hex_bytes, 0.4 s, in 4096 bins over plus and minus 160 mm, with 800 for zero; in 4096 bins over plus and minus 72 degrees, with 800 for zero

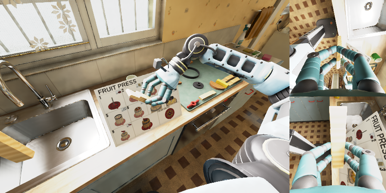R 15 303 293, -64 71 -31, -46 -2 89, 25, tips 19 -20 130, 19 21 130, -19 21 131, -19 -20 131. L -297 162 83, 20 98 3, -32 4 95, 0, tips 19 2 128, 19 -8 129, -19 -8 130, -19 11 131. Base. Head -26 45. Camera 1494, 0 71 71, 100 0 0

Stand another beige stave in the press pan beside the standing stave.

80F7FE80A8007FA800E858008008008008008008008008008008008008137FB7FF7FF7FB800FFF8008008008008008008008008008008008007B5B427F1800800
